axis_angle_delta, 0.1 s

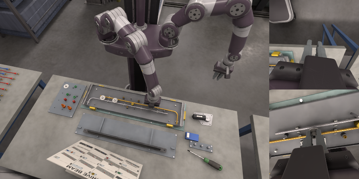R 384 123 69, -1 -1 -100, -11 -99 2, 15. L 165 534 162, 0 -1 -100, 27 96 -1, 16. Base. Camera 805 87 1015, -49 -8 -87, -12 99 -2

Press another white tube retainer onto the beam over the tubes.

right position: 0.0 0.0 -0.2; rotation: 0.70 -0.71 -0.09 0.1; gripper: 0.0
left position: 0.0 0.0 0.0; gripper: 1.5
base: 0.0 0.0 0.0
